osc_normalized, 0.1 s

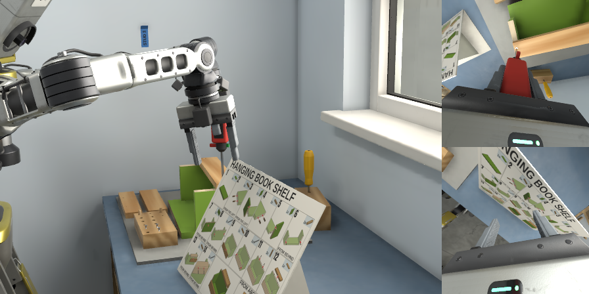R 480 -329 309, 18 0 -98, 85 -50 15, 72. L 579 1 302, 16 -8 -98, 52 85 2, 42. Base. Camera 150 -1550 613, 26 94 -22, 96 -27 -3

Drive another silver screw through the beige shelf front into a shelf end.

[0.000, 0.000, 0.000, 0.000, 0.000, 0.000, -0.30, -0.001, 0.001, -0.010, 0.000, 0.000, 0.000, 0.42, 0.000, 0.000, 0.000]
